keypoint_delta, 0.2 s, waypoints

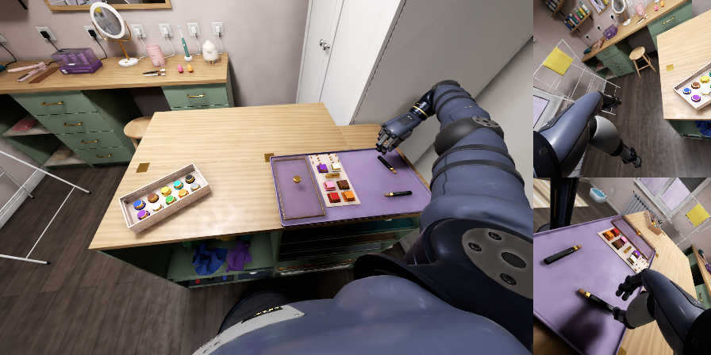R 455 472 511, 0 100 0, -95 0 -30, 20, tips 15 30 124, 24 65 125, 6 65 125, -10 40 65, -21 39 59. L -514 223 73, 0 100 0, 60 0 -80, 96, tips 15 12 123, 21 -106 124, 4 -106 125, -13 -107 122, -28 -104 102. Camera 533, 0 78 62, 100 0 0

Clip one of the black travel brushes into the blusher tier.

R505503490504501501495501498t500497501i500501501m500502500r500500501l500500501 L500500500
